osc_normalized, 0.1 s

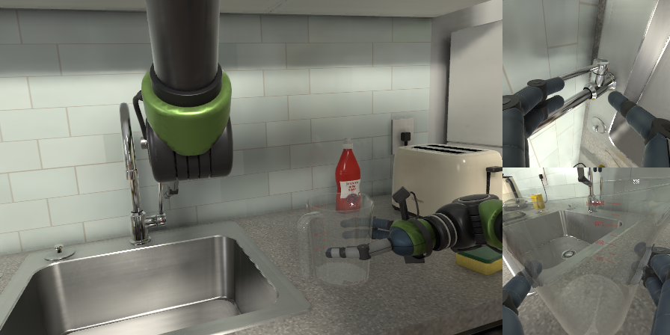R 431 -87 85, 68 71 -18, 72 -70 0, 103, tips 0 -60 146, 12 61 147, -12 60 147. L 764 195 166, 67 18 -72, -73 0 -68, 49, tips 0 34 145, 12 -33 147, -12 -33 147. Camera -119 259 344, 94 -30 -18, -32 -95 -6

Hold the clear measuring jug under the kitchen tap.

[0.062, 0.111, 0.004, -0.001, 0.003, -0.033, -0.40, 0.000, 0.000, 0.000, 0.000, 0.000, 0.000, 0.000, 0.000, 0.000, 0.000, 0.000, 0.000, 0.000, 0.000, 0.000, 0.21, 0.000, 0.000, 0.000, 0.000, 0.000, 0.000, 0.000, 0.000, 0.000]
